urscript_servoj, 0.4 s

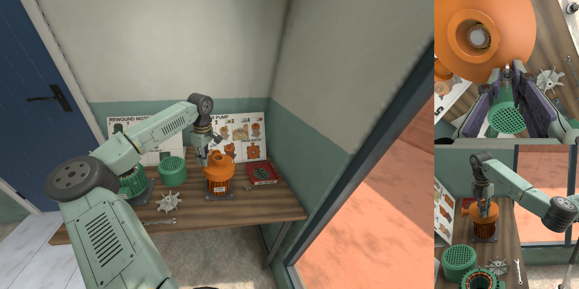R joints -44 103 77 96 75 102 74, 731 -48 192, -1 0 -100, -78 63 0, 16. Torso joints 611. Base. Camera 244 -16 599, 82 -15 -56, -18 -98 0
servoj([-0.7702, 1.7943, 1.3376, 1.6702, 1.3139, 1.7762, 1.2974])
rq_move(222)
set_torso([0.611])
set_base([0.000, 0.000, 0.0000])

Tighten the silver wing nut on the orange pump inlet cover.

servoj([-0.7718, 1.7997, 1.3318, 1.6665, 1.3152, 1.7783, 1.3012])
rq_move(157)
set_base([0.000, 0.000, 0.0001])
